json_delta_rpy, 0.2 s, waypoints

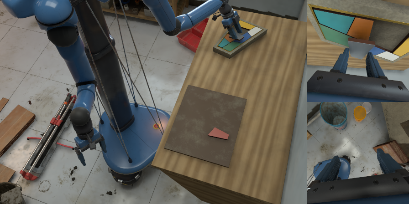R 347 -399 199, 27 -18 -95, -8 -98 16, 94. L 286 655 88, 53 9 -85, -16 99 0, 44. Base. Camera 1039 -545 1511, -45 33 -83, 68 72 -8

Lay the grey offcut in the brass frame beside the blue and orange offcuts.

{"right": {"position": {"x": 0.1, "y": 0.1, "z": -0.6}, "rotation": {"roll": 0.1, "pitch": 0.0, "yaw": 0.6}}, "left": {"position": {"x": -26.3, "y": 29.7, "z": -8.3}, "rotation": {"roll": 0.0, "pitch": 0.0, "yaw": -1.0}, "grip": 0.38}, "base": {"forward": 0.0, "left": 0.2, "turn_left": 0.0}}
